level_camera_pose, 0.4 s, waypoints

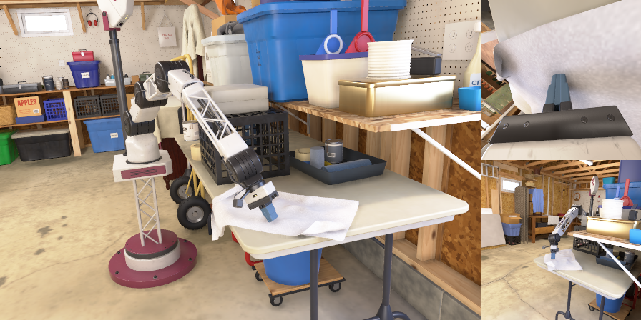R 72 512 1131, 42 87 -27, -72 50 48, 0. Camera 1270, -2 27 96, 100 6 0
R518628533542587473428550548000

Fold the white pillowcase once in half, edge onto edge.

R510629528532593483428535560000
